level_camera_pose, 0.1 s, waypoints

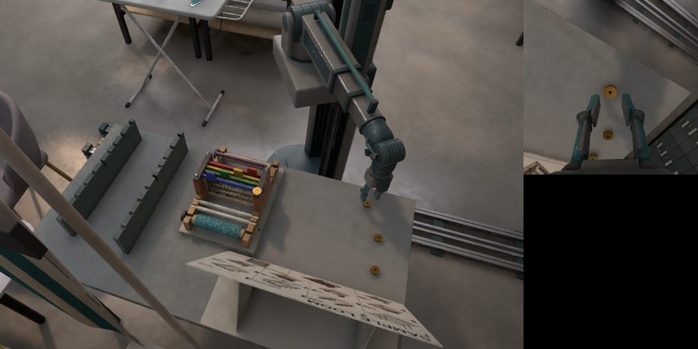R 355 1052 680, 0 100 0, 98 0 20, 36. Base. Camera 1109, -1 81 59, 100 1 0
R589763420500600500598500520036 B500500500

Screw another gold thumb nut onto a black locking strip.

R588768420500600500598500520036
